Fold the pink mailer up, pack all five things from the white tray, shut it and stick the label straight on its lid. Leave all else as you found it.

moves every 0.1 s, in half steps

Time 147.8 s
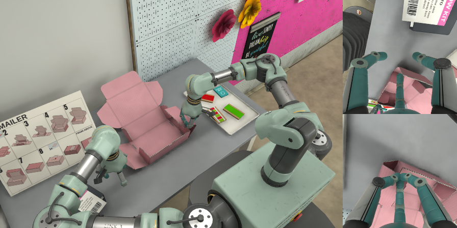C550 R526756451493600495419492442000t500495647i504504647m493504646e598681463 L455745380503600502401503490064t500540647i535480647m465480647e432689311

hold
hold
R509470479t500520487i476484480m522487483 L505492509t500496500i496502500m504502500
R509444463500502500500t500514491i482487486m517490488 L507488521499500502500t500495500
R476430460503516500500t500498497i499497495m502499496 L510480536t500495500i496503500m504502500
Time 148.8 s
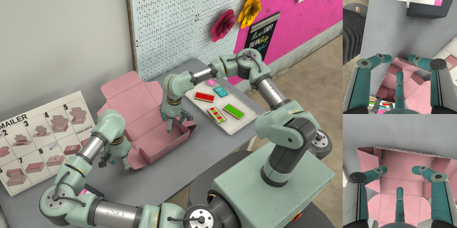C550 R503748444496600503404496472069t500457647i537521647m463521647e576671456 L458739392501600500400501491041t500529645i524486645m475486645e434685325

R428604481507532501500 L517476559500508503500
R463626479 L517476559500510503500t500502501i502499501m498499501
R492634478 L517482559500514503500t500499501i500499501m500500501
R506626479 L515486561500516503500m501500500
R513594480 L511490563500520503500
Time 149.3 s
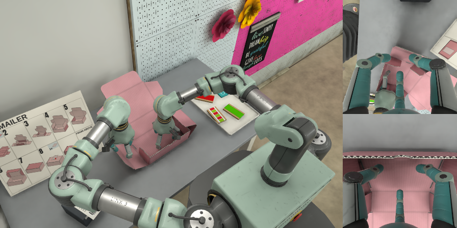C550 R497772440496600505402497483081t500451647i542524647m458524646e564686450 L460736404500600500400500500047t500531647i527484647m473484647e437683337

R517562478 L510492564502522501500
R522530472 L509496566502524501500
R527512466499504502500 L509498566503526502500
R533504462 L509500566503526502500
R534500461500506500500 L509502566503528502500
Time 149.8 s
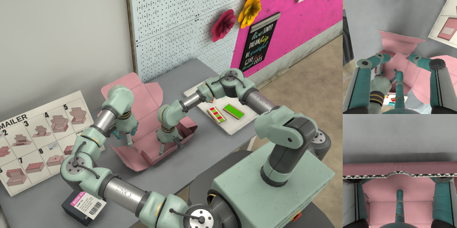C550 R501778434495600505401496484080t500452647i541524647m458524646e565691451 L461736418499600501401499516047t500531647i527484647m473484646e441684348

R532498459500506500500 L510504567502528501500
R529498457500508500500i501500500 L509506566500528503500
R527498460500508500500 L509514563500526503500
R526500464500508500500 L509522559503524502500
R522500472 L510532552503522502500
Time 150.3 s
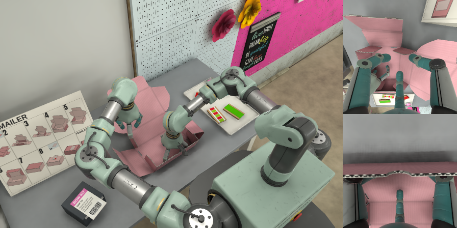C550 R506778427496600506401496489081t500452647i542525647m458524646e566689451 L462739431499600502406498534047t500531647i527484647m473484646e448688360

R517498478 L508540542503518502500e534548540
R507492495 L505546529502514501500
R496486517498500499500t500504500i497497500m504498500 L503546518
R486482556494500495500t500505500i494496500m506496500 L503540510
R484482584489500491500t500513498i484491497m516491497 L503530502502502501500
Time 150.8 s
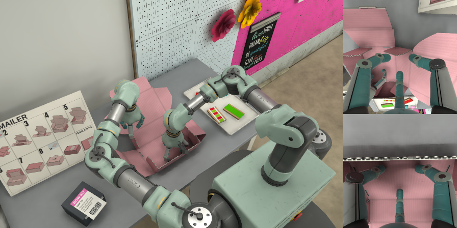C550 R506776430497600504401498490072t500456647i538522647m462522646e567688452 L463748436498600503409497541047t500531647i527484647m473484646e453696365

R487486574t500502500i498499500m501499500 L503516500
R495492545492500497500
L501500498
hold
hold
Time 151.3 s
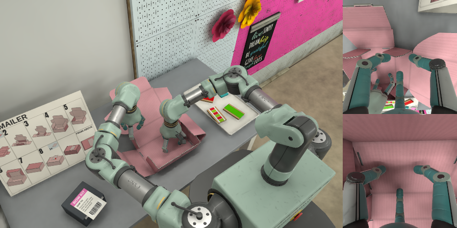C550 R505775438500600500401500490070t500457647i537521647m463521646e568689453 L463750436498600503409497541047t500531647i527484647m473484646e453698365

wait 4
L502496497
R501496498
hold
hold
R502506501500498500500 L505516494500496500500
R500514503501494498500 L506536492500494500500t500499500i498502499m501501500
